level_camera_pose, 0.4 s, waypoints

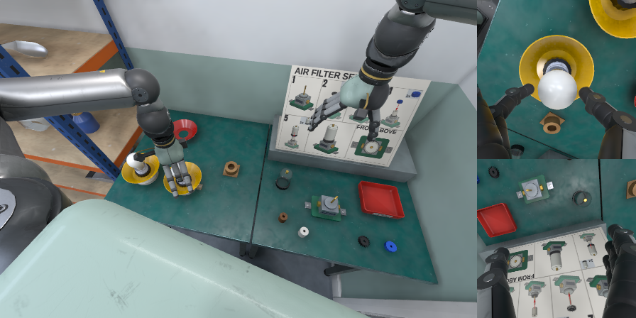R 272 378 359, 0 100 0, -93 0 37, 126, tips 0 -75 145, 23 74 147, 0 74 147, -23 74 147. L -206 570 354, 0 100 0, -35 0 94, 60, tips 0 40 144, 23 -102 130, 0 -38 146, -23 -99 132. Base. Camera 1491, 0 82 57, 100 0 0
R568594340500600500407500537126t500500500i500500500m500500500r500500500 L449642338500600500465500594060t500500500i500500500m500500500r500500500 B500500500

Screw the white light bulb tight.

R568595340 L448642338500600500465500594034t500489499i500501501m500515498r500498498
